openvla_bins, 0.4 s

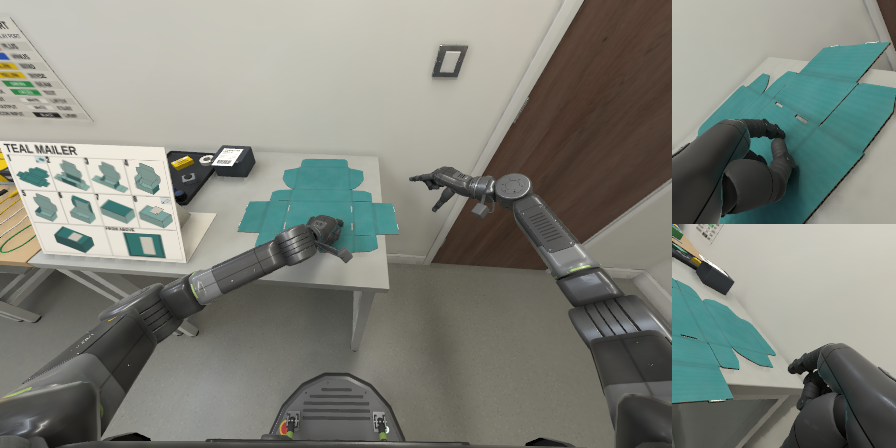R 272 -94 693, -37 29 88, -60 -80 1, 72, tips 15 -12 123, 15 106 124, 6 44 75, -10 40 67, -21 39 59. L -17 52 677, 9 48 87, -33 84 -43, 0, tips 33 -78 95, 28 -111 121, 6 -40 64, -10 -38 59, -22 -37 55. Base. Camera 1384, 0 -67 -75

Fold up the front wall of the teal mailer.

127 129 128 128 128 128 191 128 128 128 128 128 128 128 128 128 128 128 128 128 128 128 128 128 127 128 128 128 0 128 128 128 129 129 128 128 128 128 128 128 128 128 128 128 128 128 128
